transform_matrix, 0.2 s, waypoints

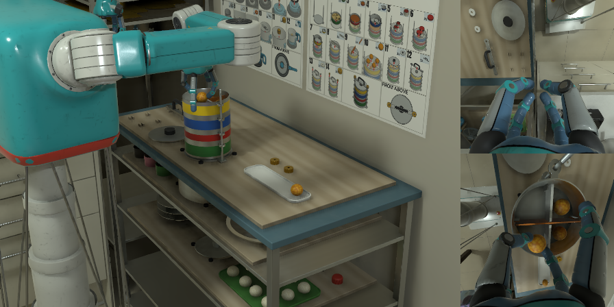R 451 -25 202, 19 9 -98, 64 -77 5, 24, tips 0 -18 123, 81 0 119, 0 19 123, -82 0 119. L 366 327 302, 0 1 -100, -78 -63 -1, 17, tips 0 15 123, 16 0 123, 0 -15 123, -15 0 123. Base. Camera -493 -1446 750, 54 74 -39, 80 -60 -2
right matrix: 0.744 0.641 0.189 0.451 0.637 -0.766 0.089 -0.025 0.202 0.054 -0.978 0.202; gripper: 0.024; thumb: 0.000 -0.018 0.123; index: 0.081 0.000 0.119; middle: 0.000 0.019 0.123; ring: -0.082 0.000 0.119
left matrix: 0.631 -0.776 0.000 0.366 -0.776 -0.630 0.008 0.327 -0.006 -0.005 -1.000 0.302; gripper: 0.017; thumb: 0.000 0.015 0.123; index: 0.016 0.000 0.123; middle: 0.000 -0.015 0.123; ring: -0.015 0.000 0.123
base: 0.000 0.000 0.000

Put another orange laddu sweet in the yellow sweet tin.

right matrix: 0.744 0.641 0.189 0.452 0.637 -0.766 0.090 -0.025 0.203 0.054 -0.978 0.184; gripper: 0.009; thumb: 0.000 -0.012 0.120; index: 0.080 0.000 0.119; middle: 0.000 0.011 0.119; ring: -0.081 0.000 0.119
left matrix: 0.630 -0.776 0.000 0.366 -0.776 -0.630 0.008 0.327 -0.006 -0.005 -1.000 0.302; thumb: 0.000 0.015 0.122; index: 0.016 0.000 0.124; middle: 0.000 -0.016 0.123
base: 0.000 0.000 0.001
